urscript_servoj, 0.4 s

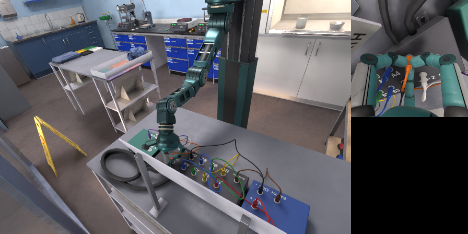R joints -16 53 43 18 -57 156, 673 207 888, 1 6 -100, -80 -59 -4, 7, tips 0 -12 136, 9 5 136, -11 7 136. Torso joints 666. Base. Camera 938 643 1503, -47 -64 -60, -74 66 -12
servoj([-0.2802, 0.9216, 0.7523, 0.3153, -0.9980, 2.7215])
rq_move(243)
set_thumb([0.000, -0.012, 0.136])
set_index([0.009, 0.005, 0.136])
set_middle([-0.011, 0.007, 0.136])
set_torso([0.666])
set_base([0.000, 0.000, 0.0000])

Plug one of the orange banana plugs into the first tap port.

servoj([-0.2792, 0.9139, 0.7894, 0.3094, -1.0376, 2.7342])
rq_move(255)
set_thumb([0.000, 0.003, 0.125])
set_index([-0.009, -0.005, 0.119])
set_middle([0.008, -0.005, 0.119])
set_base([0.000, 0.000, 0.0001])
